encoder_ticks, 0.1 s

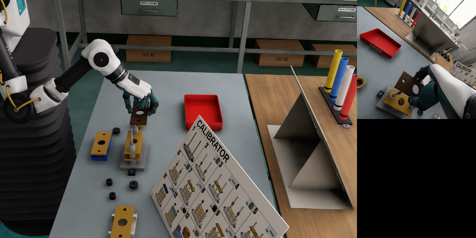R joints 14 24 118 19 -93 16, 475 -329 987, 0 0 -100, 99 -10 0, 46, tips 15 17 124, 23 77 125, 6 77 125, -10 42 56, -22 41 51. Torso joints 400. Base. Camera 498 -1347 1683, 8 81 -58, 100 -8 3
2208,2324,3390,2260,991,2225,46,15,17,124,23,77,125,6,77,125,-10,42,56,-22,41,51,400,0,0,2048

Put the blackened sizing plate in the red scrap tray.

2285,2224,3321,2178,971,2161,31,19,59,110,21,55,120,5,56,118,-10,41,56,-21,41,51,400,0,0,2048
